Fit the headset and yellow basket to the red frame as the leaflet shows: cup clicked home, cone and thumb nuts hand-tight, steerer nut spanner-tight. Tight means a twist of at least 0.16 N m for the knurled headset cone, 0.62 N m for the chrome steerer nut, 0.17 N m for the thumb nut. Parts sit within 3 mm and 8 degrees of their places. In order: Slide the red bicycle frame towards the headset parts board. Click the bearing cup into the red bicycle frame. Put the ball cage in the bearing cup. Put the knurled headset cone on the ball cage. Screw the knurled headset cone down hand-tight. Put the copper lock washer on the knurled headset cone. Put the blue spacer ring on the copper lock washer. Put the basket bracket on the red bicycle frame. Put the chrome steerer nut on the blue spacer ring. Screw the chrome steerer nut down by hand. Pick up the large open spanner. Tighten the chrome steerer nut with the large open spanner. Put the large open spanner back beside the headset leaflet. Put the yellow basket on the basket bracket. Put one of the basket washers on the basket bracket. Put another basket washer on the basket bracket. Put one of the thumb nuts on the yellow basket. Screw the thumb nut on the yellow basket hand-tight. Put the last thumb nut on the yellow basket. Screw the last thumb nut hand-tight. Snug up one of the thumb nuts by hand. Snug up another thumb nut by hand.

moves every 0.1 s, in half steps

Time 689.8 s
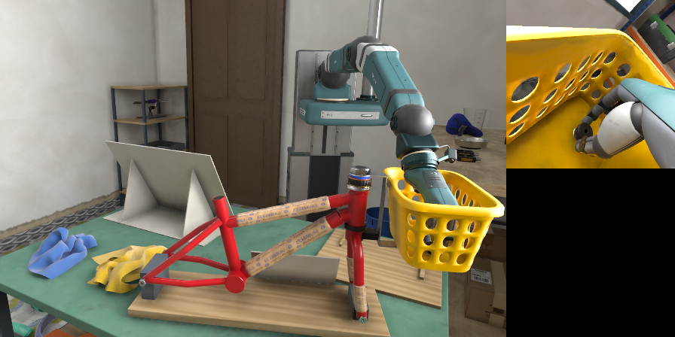C515 R580573405500600500503500400010t511528625i518561626m507544570e574485515

Rt506501500i497501500
Rt504499500i498503500
Rt503497500i498505500
Rt500498499i501504499
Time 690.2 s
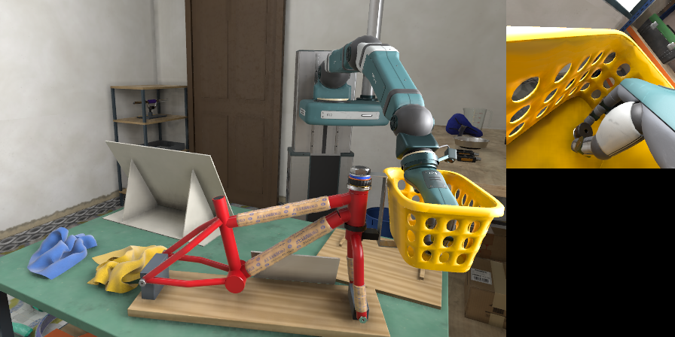C515 R580573405500600500503500400014t516526625i515565626m507544570e574485515

Rt492500500i507501500
Rt486504500i513497500
Rt485507500i514493500
Rt491508499i509492499
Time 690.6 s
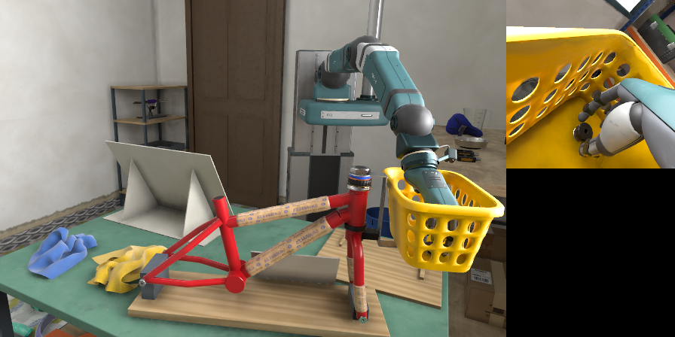C515 R580573405500600500503500400009t501529626i529562626m507544570e574485515

Rt501510499i501490498
Rt508513499i494488497
Rt511513499i493487497
Rt511508500i494491498
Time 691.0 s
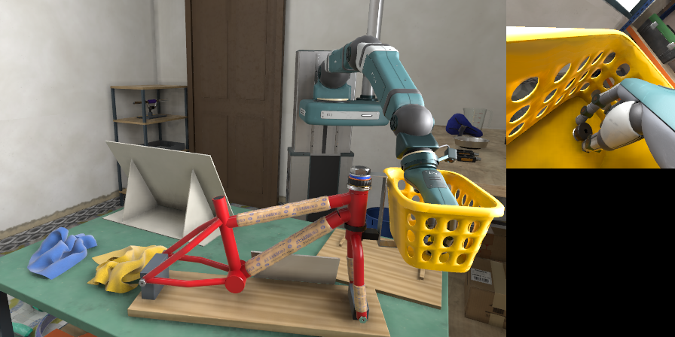C515 R580573405500600500503500400001t502534625i528556626m507544570e574485515

Rt512508499i495491497
Ri494491496
Rt512509497i494491495
Rt513510497i494491495
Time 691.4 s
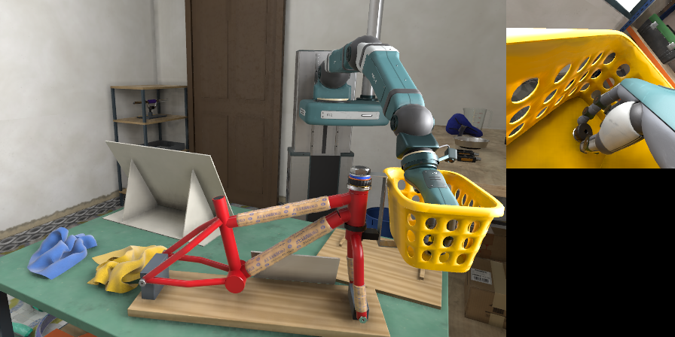C515 R580573405500600500503500400005t505531625i524558625m507544570e574485515

Rt514512497i494491496
Rt513513497i494490496
Rt513514496
hold
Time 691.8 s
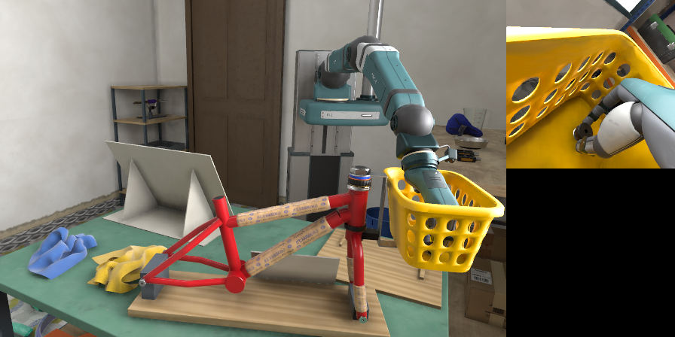C515 R580573405500600500503500400009t510528625i516561625m507544570e574485515

Rt506499500i498502500
Rt506497500i499505500
Rt504497500i499505500
Rt496498500i504503500
